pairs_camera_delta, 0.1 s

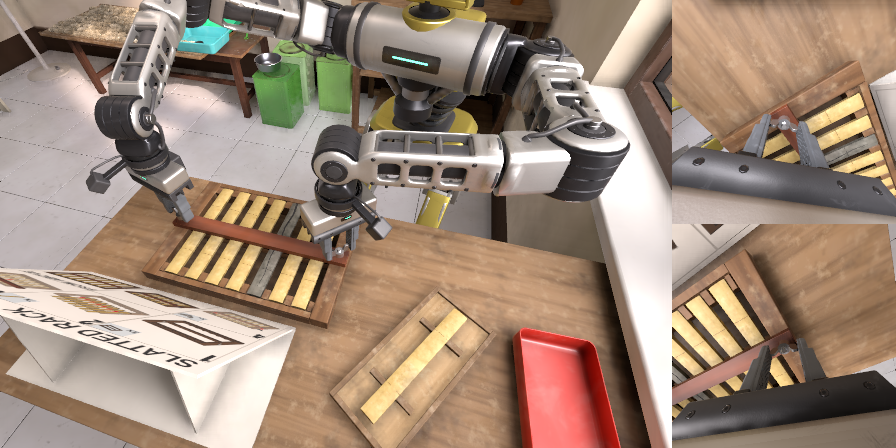R -312 -27 660, 1 63 78, -85 -40 34, 37. L 6 42 595, 1 63 77, -88 37 -29, 37. Base. Camera 553, -2 -63 -77

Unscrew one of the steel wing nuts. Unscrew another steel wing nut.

R: position x=+0 y=-1 z=-1 rotation rx=-0.5 ry=-17.1 rz=-20.9 grip=-3 | L: position x=+0 y=+0 z=+0 rotation rx=-0.5 ry=-17.1 rz=-20.9 grip=-3
